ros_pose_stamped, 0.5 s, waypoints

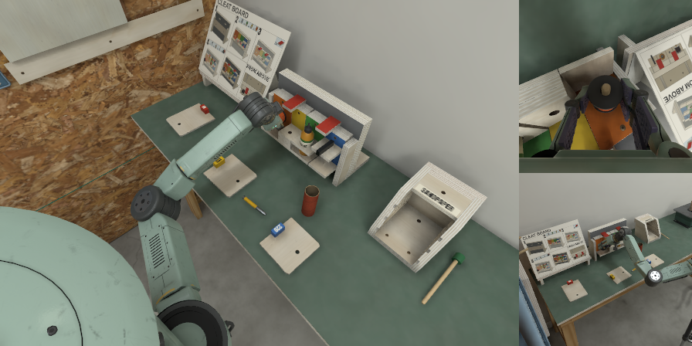R 861 302 137, 67 24 -70, 22 84 50, 47. Base. Camera 263 -135 784, 46 40 -79, 63 -78 -3
pose: {position: {x: 0.8609, y: 0.3024, z: 0.1375}, orientation: {x: 0.197, y: 0.902, z: 0.204, w: 0.326}}
gripper: {position: 0.0474}
base: {forward: 0.0000, left: 0.0000, turn_left: 0.000}

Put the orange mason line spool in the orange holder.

pose: {position: {x: 0.8606, y: 0.3022, z: 0.1376}, orientation: {x: 0.199, y: 0.901, z: 0.203, w: 0.327}}
gripper: {position: 0.0624}
base: {forward: 0.0001, left: -0.0001, turn_left: 0.000}
